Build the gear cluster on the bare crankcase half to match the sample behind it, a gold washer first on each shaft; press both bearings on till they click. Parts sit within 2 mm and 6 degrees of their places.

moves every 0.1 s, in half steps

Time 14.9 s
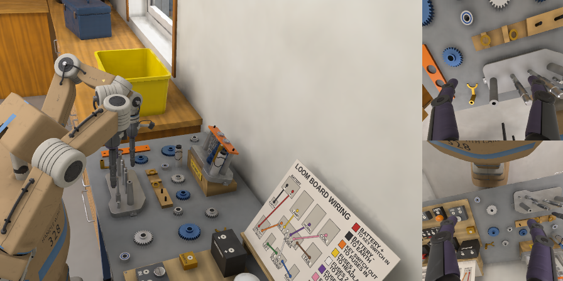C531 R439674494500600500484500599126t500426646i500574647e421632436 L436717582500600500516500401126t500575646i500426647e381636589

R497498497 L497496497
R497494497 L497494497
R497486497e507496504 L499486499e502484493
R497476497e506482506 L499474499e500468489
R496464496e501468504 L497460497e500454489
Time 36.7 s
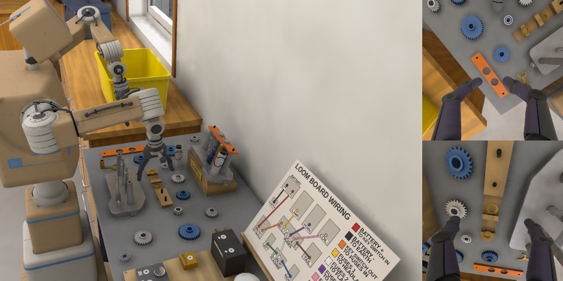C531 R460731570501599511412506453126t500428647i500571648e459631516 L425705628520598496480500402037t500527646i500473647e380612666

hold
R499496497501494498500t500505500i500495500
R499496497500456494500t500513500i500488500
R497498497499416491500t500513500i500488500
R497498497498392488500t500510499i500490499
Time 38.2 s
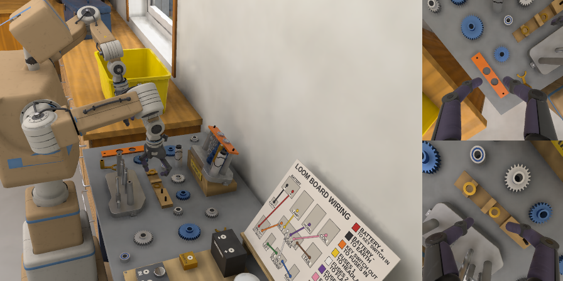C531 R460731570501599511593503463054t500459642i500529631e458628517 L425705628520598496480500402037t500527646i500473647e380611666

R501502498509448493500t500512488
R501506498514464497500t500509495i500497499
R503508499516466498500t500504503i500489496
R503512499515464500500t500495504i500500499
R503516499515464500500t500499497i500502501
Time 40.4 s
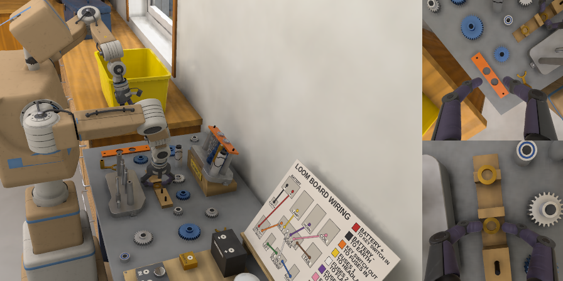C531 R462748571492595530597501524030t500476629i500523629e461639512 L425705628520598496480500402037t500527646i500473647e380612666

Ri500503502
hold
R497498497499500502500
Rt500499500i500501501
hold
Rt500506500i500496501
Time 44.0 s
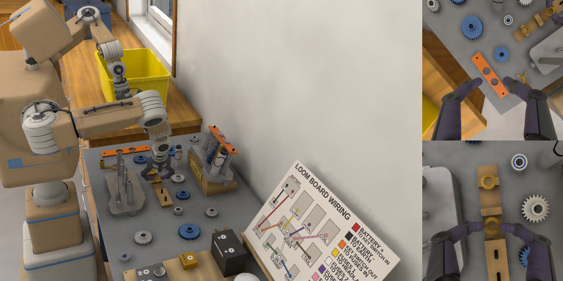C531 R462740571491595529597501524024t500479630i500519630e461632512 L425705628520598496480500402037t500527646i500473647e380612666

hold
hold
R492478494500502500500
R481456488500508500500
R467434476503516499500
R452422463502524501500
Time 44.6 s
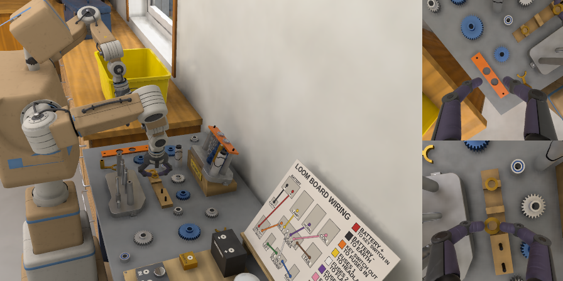C531 R458733569493595530598501519024t500479630i500519630e462625508 L425705628520598496480500402037t500527646i500473647e380612666

R438416455500532500500e498432458
R431416452499536502500e495442459
R429424451499536502500i500495498e491448468
R428430449499536502500t500503499e480442485 L499496497
R437452454497532501500
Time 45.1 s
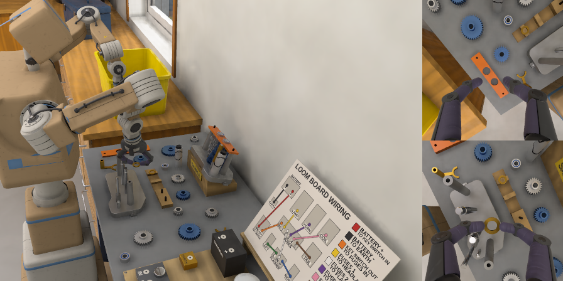C531 R444715559502595532600501492024t500479630i500519630e460609499 L425705628520598496480500402037t500527646i500473647e380612666

R447474461497528501500t500504499i500494498
R465498475497518501500
R483512489
R493514495t500503499i500495498
R497504497500500500500t500502499i500496498
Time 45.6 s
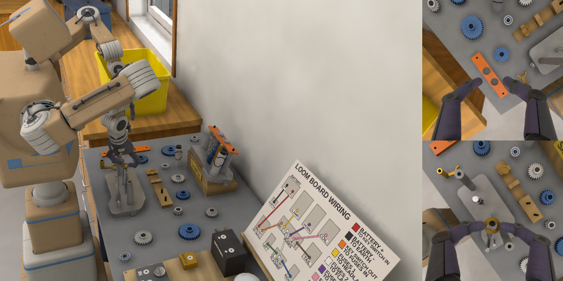C531 R435712552506595530597501475023t500479631i500519631e457606503 L426705628520598496480500402037t500527646i500473647e380612666

hold
hold
R498498499
hold
hold
hold
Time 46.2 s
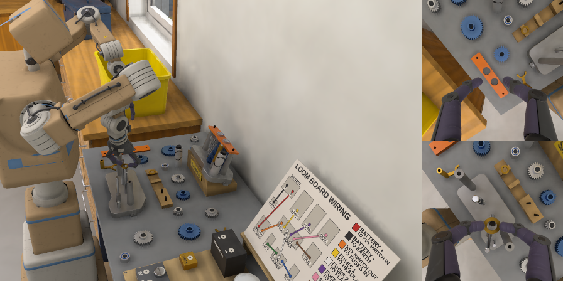C531 R435712552506595530597501475023t500479631i500519631e457606503 L425705628520598496480500402037t500527646i500473647e380612666

hold
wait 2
R499504497 L510506480
R501512498 L524516462499498497500
R501518498 L540526441e561510456
R499522497 L549534427500496496500
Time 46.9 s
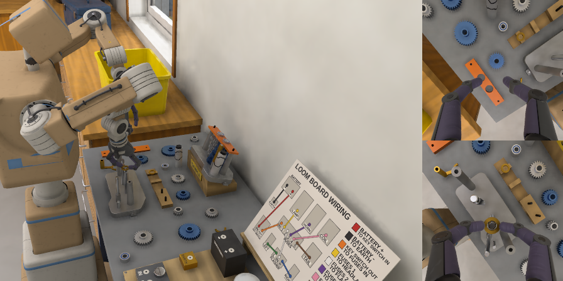C531 R435715552506595530597501475023t500479631i500519631e458609504 L432709620520598496481500402037t500527646i500473647e387613661

R500524496 L554540421500496494500
R499526497 L556546417499496493500
R499536497 L555548419499496493500
R496548498 L552552422499496493500
R496562498e519574506 L549556427499496493500
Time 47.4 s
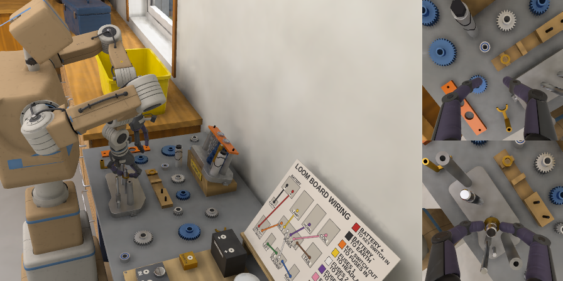C531 R435726552506595530597501475023t500479630i500518630e460617507 L446722600525597496484500401038t500527646i500473647e405623643

R498570499e523590497 L547562433500496496500
R499564497e521586487 L537562448500496496500
R499552497e517574485 L524558462
R496534498t500503498i500497499e509550489 L510544480
R496520498e504530491 L502528494
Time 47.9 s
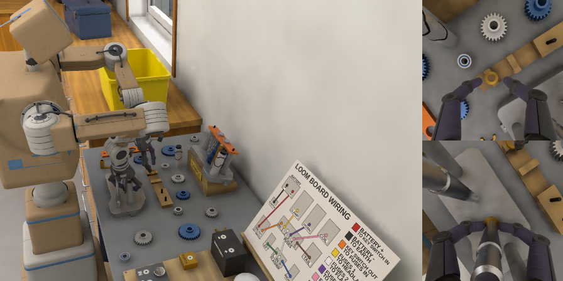C531 R435740552506595530597502475022t500479630i500518630e464636506 L453737589526596496487500401038t500527646i500473647e413636630

Rt500503499 L497512501
R498500499
hold
L498498499
hold
hold
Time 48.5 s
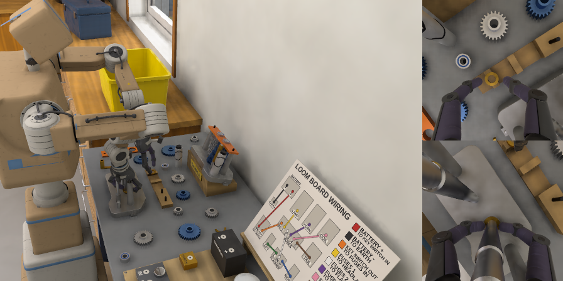C531 R435740552506595530597501475022t500479630i500518630e464638505 L454738590527596496487500401038t500527646i500473647e413638629

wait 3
R497498501 L497498501
hold
hold
L497496501
hold
hold
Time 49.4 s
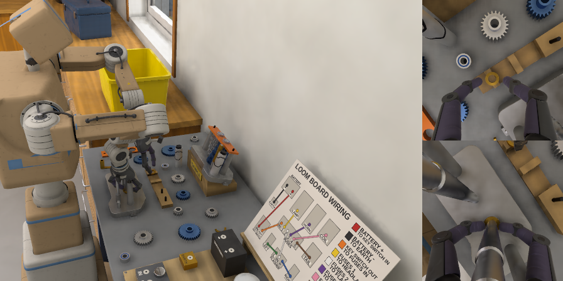C531 R435740552506595530597501475022t500480630i500518630e464638505 L454738590527596496487500401038t500527646i500473647e413638630

hold
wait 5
Rt500501499i500498499 L497512501
R497496501t500501500i500499500 L497524501
R497494501t500498500i500502500 L497526501501498498500
R497490501t500495500i500505500 L497518501
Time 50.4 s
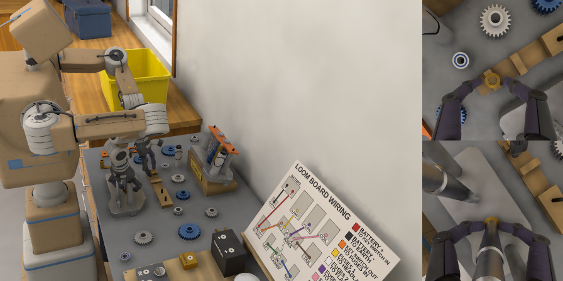C531 R435740552506595530597501475023t500479630i500518630e464638505 L454743590527596497487500401038t500527646i500473647e413641629

R498476499t500491501i500510500 L498510499
R498456499t500493500
R498426499
R498402499500502500500t500499499
R501394498498506499500
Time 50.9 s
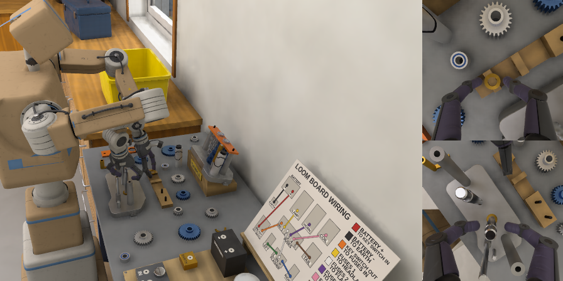C531 R435723552507595531597501474040t500471630i500528630e464625504 L454744590528596497487500401038t500527646i500473647e413642629

R506402496498510499500t500501500e481408479
R521430491498520499500e484430476
R534458486500530500500
R539482484500536500500
R542492483500538500500
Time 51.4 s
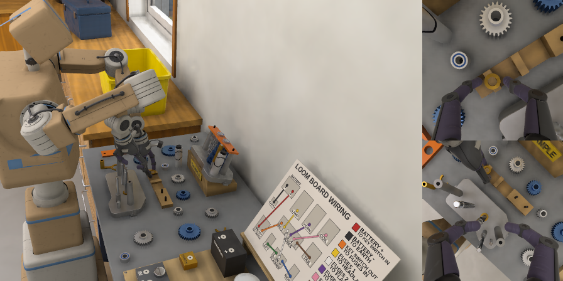C531 R442711549513595529590501456039t500472630i500528630e461610498 L454744590528596497487500401038t500527646i500473647e413642629

R542500483498538499500
R542506483498538499500
R542510483498538499500
R542512483500538500500
R542514483501538498500
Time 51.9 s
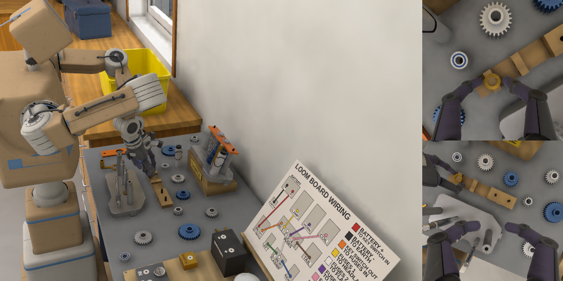C531 R455713544522595522568501426039t500472630i500528630e462611496 L454744590528596497487500401038t500527646i500473647e413642629

R542516483499538497500
R541518484498538499500
R541518484500538500500
R540520482501536498500e506518502
R540522482499536497500e505516504
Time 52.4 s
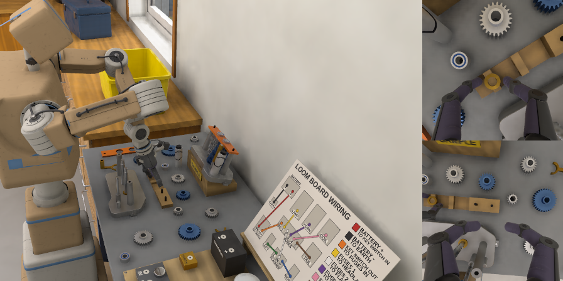C531 R465718540527595514542501409039t500472630i500528630e464616495 L454744590528596497487500401038t500527646i500473647e413642629

R539524484498538499500e506522507
R541528484500538500500
R541528484501538498500e512540498
R542532483501538498500e512550496
R542536483500538500500e510548496
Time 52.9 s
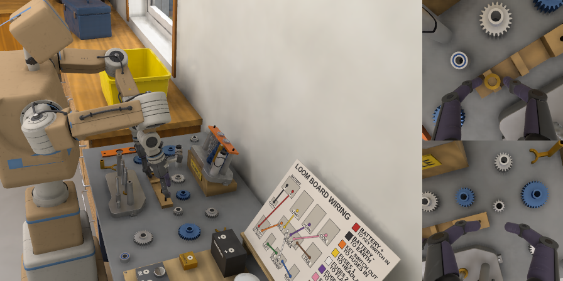C531 R478727535530595502506500400039t500472630i500528630e466624495 L454744590528596497487500401038t500527646i500473647e413642629

R539540484500536500500
R537548485499532497500
R531552489499528497500e505564504
R518546492501518498500
R506530496501508498500
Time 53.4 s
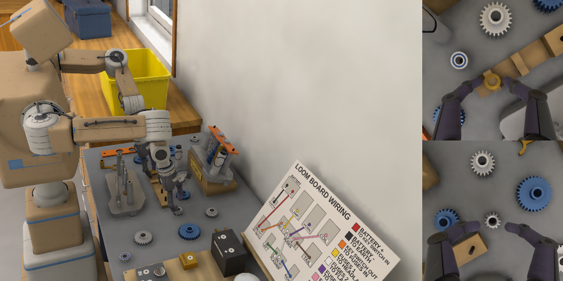C531 R486740532530595495483500402039t500472630i500528630e467637495 L454744590528596497487501401038t500527646i500473647e413642629

R498512499
hold
R496498500
hold
Lt500495500i500505500
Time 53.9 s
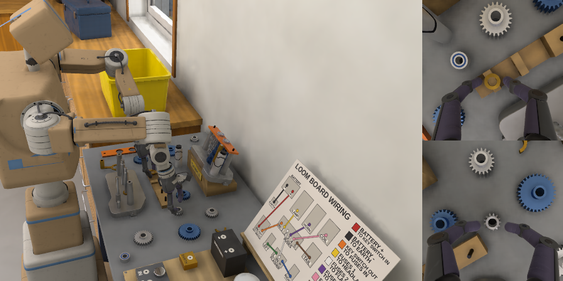C531 R486741532530595495482500402039t500472630i500528630e467639496 L454744590528596497487500401038t500527646i500473647e413642629

R498496499
Lt500495500i500505500
Li500504499
Lt500491497i500514495
Lt500497499i500505498
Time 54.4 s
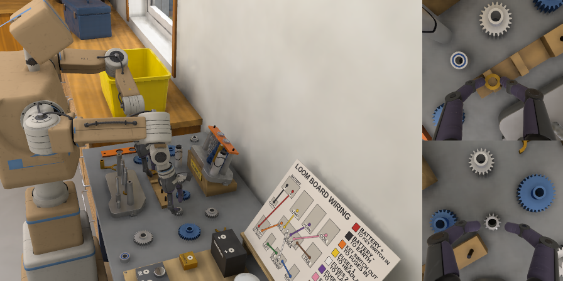C531 R486741532530595495482500402039t500472630i500528630e467639496 L454744590528596497487500401024t500521645i500480646e413642629

Lt500493498i500510497
Lt500489496i500515495
Lt500488496i500517494
hold
Lt500490497i500515495
hold
L497494501t500491497i500514496
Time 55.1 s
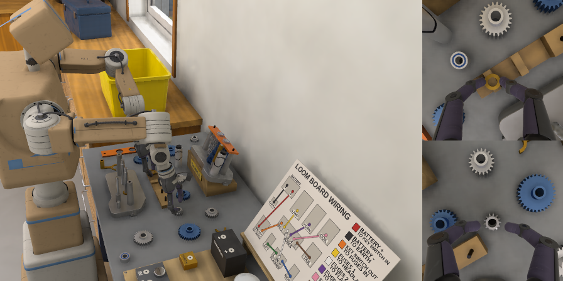C531 R486741532530595495482500402039t500472630i500528630e467639496 L454744590528596497487500401023t500520645i500481646e413642629

L497482501i500513496
L497470501t500492497i500512496
L497460501t500493498i500511497
L496460500i500510497
L498472499t500494498
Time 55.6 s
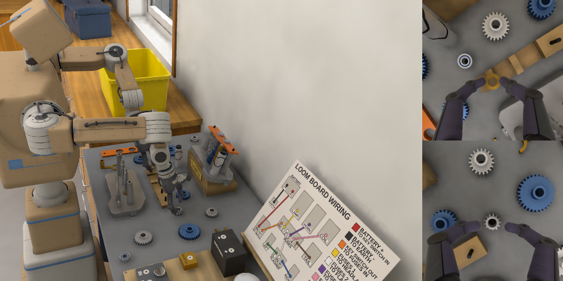C531 R486741532530595495482500402039t500472630i500528630e467639496 L454738590528596497487500401023t500520645i500480646e412637630

Li500509497
Lt500495499i500508498
hold
R497498501t500505500i500495500 L496496500500502500500i500507498
R496510500500498500500 L493482497500504500500t500496498i500506498
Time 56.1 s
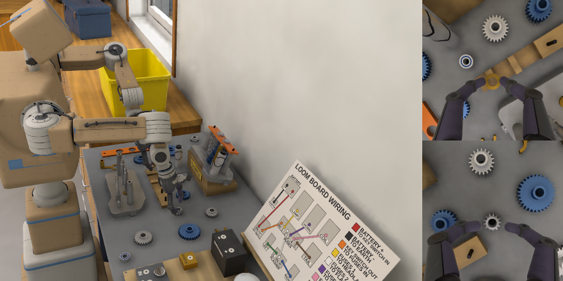C531 R486741532530595495482500402038t500473630i500527630e467639496 L454736590528596497487500401024t500520646i500480646e412636630

R496520500i500495500 L487464490500506500500t500497499i500505499
R496522500499498502500t500503499i500495500 L476444479500512500500t500498499i500504499
R497516501i500495500 L464430468500520500500t500497499i500505499
Rt500502500i500495500 L454424459500526500500t500496499
Rt500503500i500495500 L448422453500530500500t500495499i500506498
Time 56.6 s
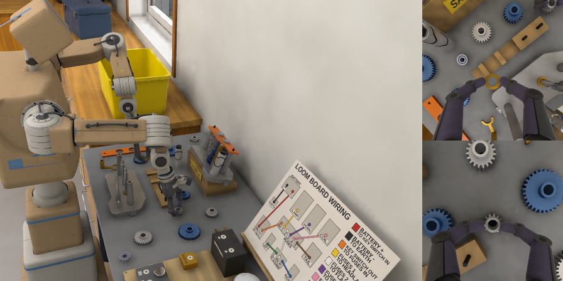C531 R486746532529595494484499401025t500478630i500519630e467642497 L447722584528596493474501404024t500521646i500480647e411625631

R498496499t500503500i500495500 L443428449499532502500e489442489
Rt500501500i500500501 L442434446499534502500t500496499
Rt500504498i500492496 L440444445499536502500t500497499i500505499
Rt500509494i500484490 L445458449499534502500i500504499
Rt500513492i500478486 L454482455500528500500t500498499
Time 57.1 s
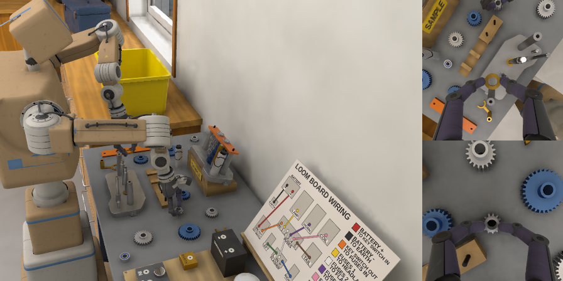C531 R486746532530595495484500401020t500480629i500517630e467642497 L433707570524596485447500415024t500520646i500480647e409613626

L464506466500520500500i500504499
Rt500514493i500477486 L478518480499512502500
L490518494t500497499
L497512501t500496499i500506498
L497504501t500495499i500507498
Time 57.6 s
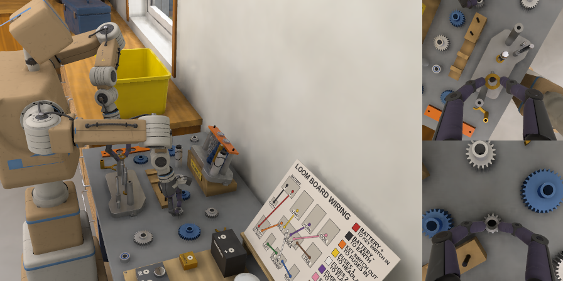C531 R486746532530595495484500401019t500480630i500517631e467642497 L429710565522596483439500421025t500521646i500480647e410615623

hold
hold
Lt500496499i500506498
R497496501 Lt500497499i500505499
R497484501 Lt500498499i500504499
R497470501
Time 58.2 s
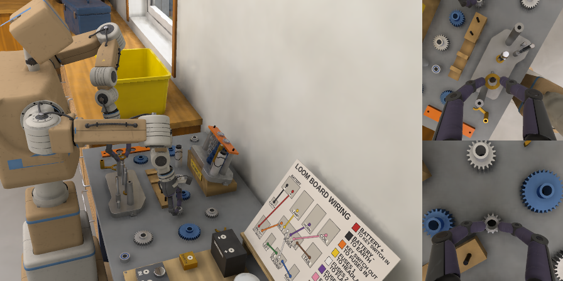C531 R486745532530595495484500401019t500480630i500516631e467642497 L429710565522596483439500421024t500521646i500480647e410615623

R496458498 Li500503499
R496458498 Li500504499
R497470501 Lt500496499i500506498
Li500507498
hold
Lt500496499
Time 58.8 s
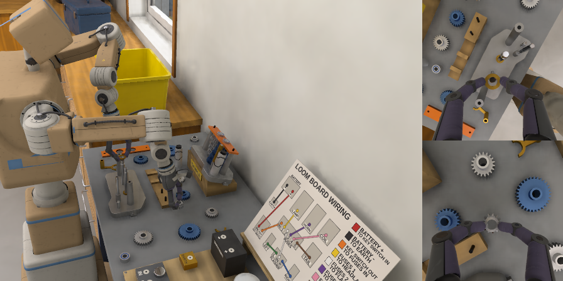C531 R486738532530595495484500401019t500480630i500516631e467637495 L429710565522596483439500421024t500521646i500480646e410615623

L497498501501500498500i500506498
L497504501
L497510501i500505498
L498518499501498498500i500505499
L498522499
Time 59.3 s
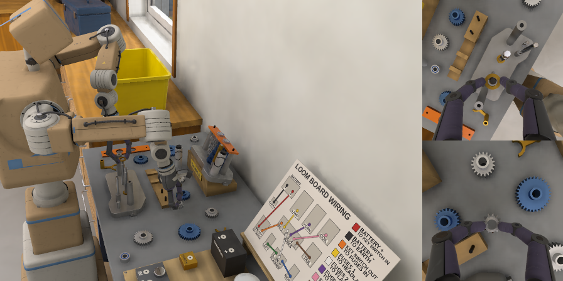C531 R486738532530595495484500401019t500480630i500516631e467637495 L429714565523596484439501421024t500520646i500480646e411617622

L497524501i500506498
L497526501
L496538500t500497499i500506498
L497552501i500505499
L497564501
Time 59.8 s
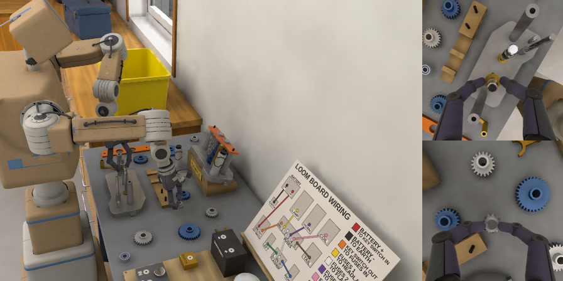C531 R486738532530595495484500401019t500480630i500516631e467637495 L429724565523596484439501420024t500521646i500480646e413625621

L497574501t500496499i500506499
L497570501i500506498
L497554501
L497536501t500497499i500504498
Ri500477484 L496522500i500503499
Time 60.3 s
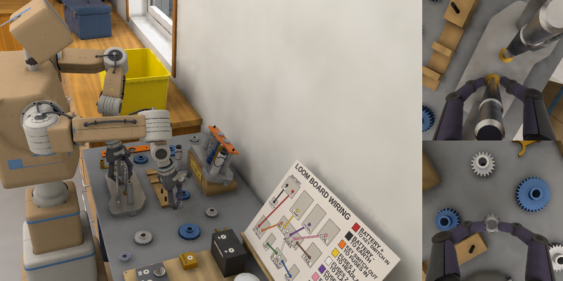C531 R486738532530595495484500401019t500480630i500516631e467637495 L429739565523596484439501420024t500521646i500480646e415638620

L497510501
L497502501t500495499i500507499
Lt500494498i500511497
Lt500493498i500512496
Li500511497
Lt500494498i500509497
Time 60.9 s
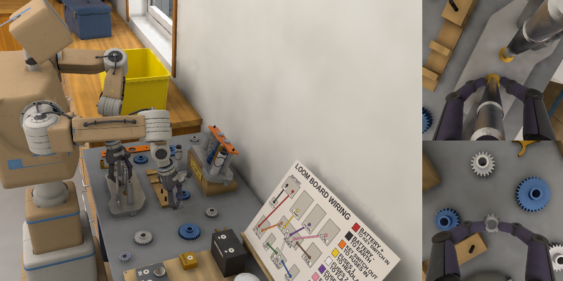C531 R486738532530595495484500401019t500480630i500516631e467637495 L429740565523596483439501420023t500520645i500480646e415639620

hold
Lt500495499i500508498
R495494502501498498500 Lt500496499i500506498
R486488507501488498500 L497498501t500499500i500502500
R475480513500478500500 Lt500501500i500499500
R466474519500468500500 L497496501t500503500i500497500
R464472520500464500500 L497492501t500505500i500495500
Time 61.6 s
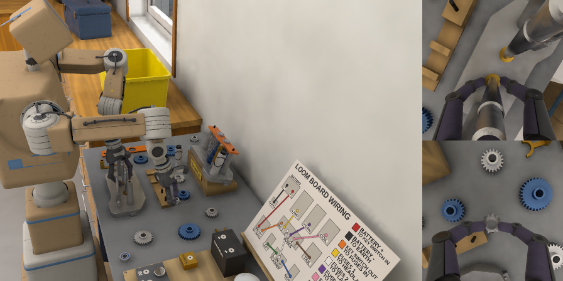C531 R482735535530595499497500400019t500480630i500516631e467634495 L429739565523596484439501420026t500522646i500479646e415639620

R461472521500464500500 L497476501t500506500i500494500
R461472521500464500500 L497454501e499462502
R461472521500464500500 L497424501e495436502
R461474521500464500500 L496402498
R461474521500464500500 L497394501
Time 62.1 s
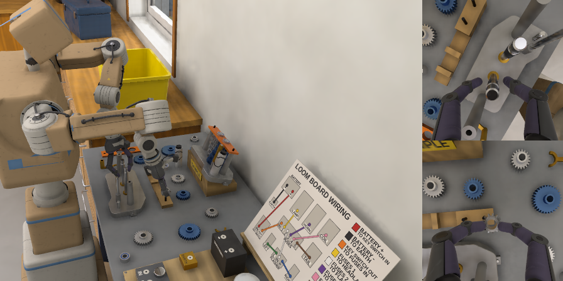C531 R473729539530595508527500404019t500480630i500516631e467629495 L429728565523596483440501420038t500528646i500473646e414627621

R460474523500462500500 L500398504
R462474523499462502500 L510414524500496500500
R463474522499464502500 L524432547500492500500
R463472522500464500500 L536446569499488502500
R460474523500464500500 L546454588499486502500
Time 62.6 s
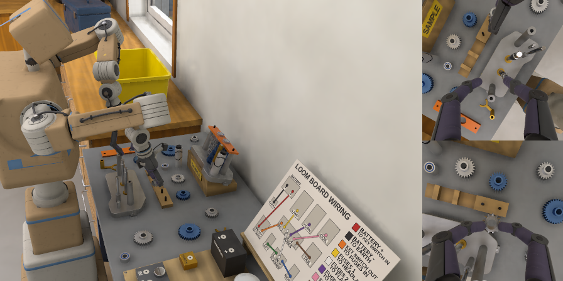C531 R463723546525595518559500420019t500480630i500516631e466624495 L434705574524596484443501418038t500528646i500473646e407612631

R460474523500464500500 L549462596500484500500
R460474523500462500500e493478506 L552466599501484498500
R461474521500462500500 L552472599501482498500
R462476519500464500500 L553476597500482500500
R462476519500464500500 L551482597500484500500
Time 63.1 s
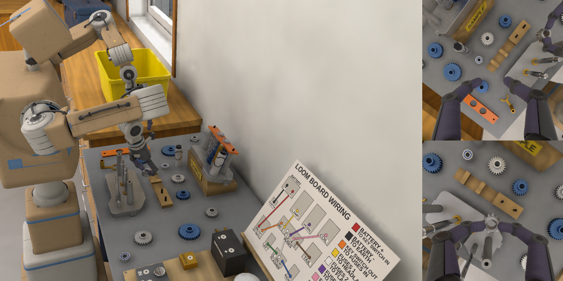C531 R453717551518595525582499443019t500480630i500516631e464619497 L447698599526596487456500410038t500528646i500473646e398610647

R462476519500464500500 L552486595501484498500
R462476519499462502500 L547496586501484498500e487506521
R461476521499462502500 L538508572501486498500
R462478519500464500500 L523516544
R462478519500464500500 L508520518
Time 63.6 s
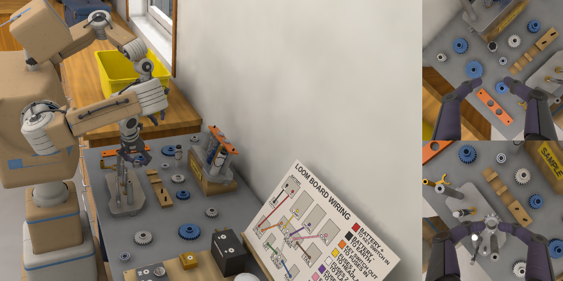C531 R445712556509595529595500470019t500480630i500516631e463616499 L458698619528596490467500406038t500528646i500473646e395612653

R462478519500464500500 L499512502
R462480519500462500500
R462482519500464500500 L497498497
R464484520500464500500
R464488520501464503500
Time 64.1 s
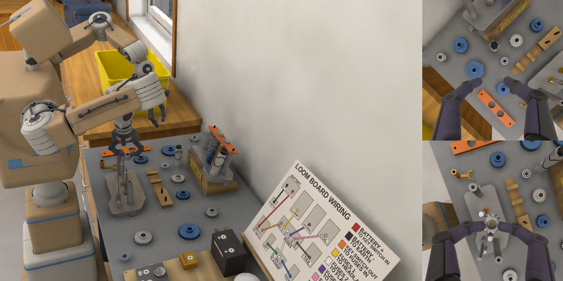C531 R434707562499595530600499506019t500480630i500516631e461613502 L459700620528595490467500406038t500528646i500473646e395613653

R466494519501466503500
R476504512500476500500
R485514505500488500500
hold
hold
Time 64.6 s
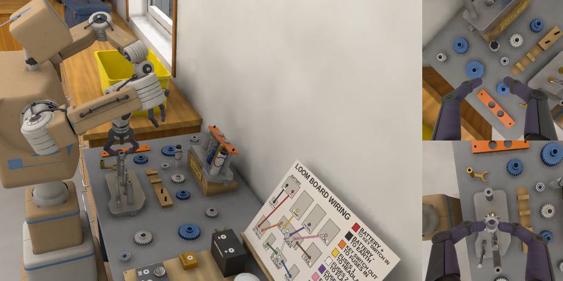C531 R429709565493595529597500523019t500480630i500516631e460616505 L458700620528595490467500406038t500528646i500473646e395613653

R499498497
hold
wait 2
Lt500502501i500498501
Lt500514504i500487503
Lt500526504i500471503
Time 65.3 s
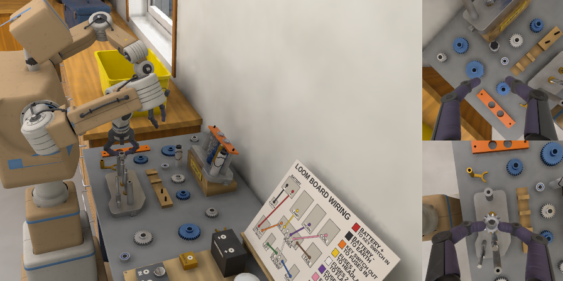C531 R429709565493595529597500523019t500480630i500516631e460616505 L458700620528595490467500406045t500532647i500470648e395613653

Lt500538501i500464501
Lt500531497i500465497
hold
Lt500511497
hold
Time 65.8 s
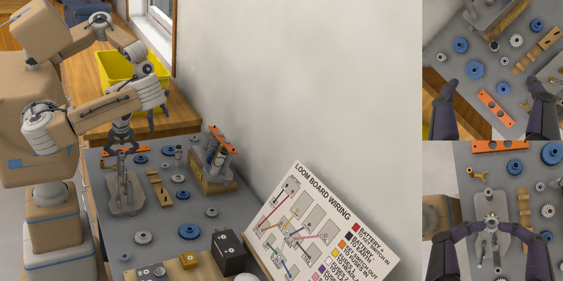C531 R429709565493595529597500523019t500480630i500516631e460616505 L458700620528595490467500406126t500574646i500427647e395613653

hold
Lt500499500
hold
hold
R499504497499500502500 L506516511500496500500t500488500i500512500
R500510496498502504500 L512534522t500488500
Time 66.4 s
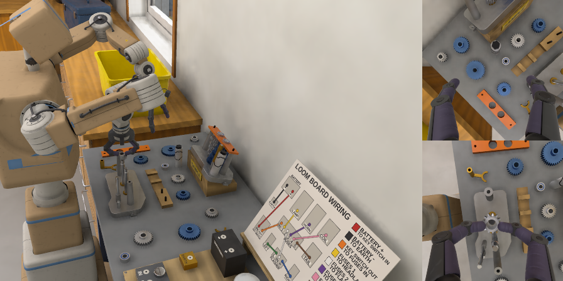C531 R429710565492595529597501523019t500480630i500516631e461616505 L459703621528596491468500405119t500568647i500433647e395614653

R500518496 L518548529500494500500t500489500i500511500
R499522497e502512505 L519552532501494498500t500493499i500510499
R499524497e505518504 L519558534501492498500t500494500i500511500
R498528499e507524503 L519558534499494497500t500495500i500511500
R496542498e508538508 L518560531499494497500t500494500i500512500
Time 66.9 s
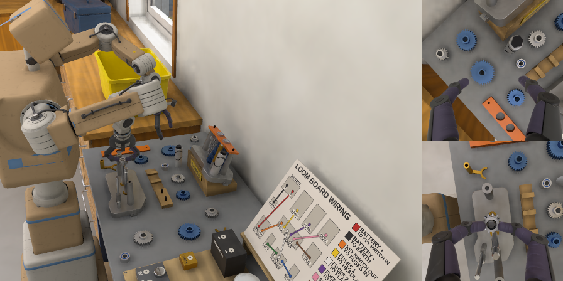C531 R430716565492595529598502522019t500480630i500516631e462621506 L464716629529595492473500404093t500557646i500448647e398624654

R498556499e506546511 L516562528501494498500t500493500i500511496
R499568497t500510495i500481487e507558509 L515562526501494498500t500492500i500511492
R499574497t500508496i500485490e504560510 L514562523501496498500t500492500i500513485
R499568497t500507497i500489493 L511562520501496498500t500492497i500511487
R497558497503500499500t500509496i500487492 L507564514t500492494i500510492
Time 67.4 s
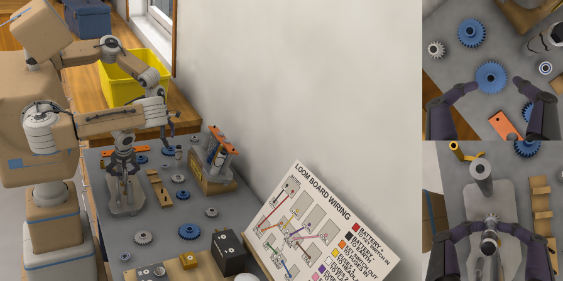C531 R430735565492595529597502522018t500480631i500514630e462634510 L469734637529595493477500403058t500544645i500469632e402636652

R497540497t500510495i500485491 L504550506t500492491i500503497
R499524497 L499534502501498498500t500489487i500504499
R499510497t500511494i500484490 L498514499t500489490
Lt500491493
Rt500512494i500481488 L499498497500500500500t500497501i500503499
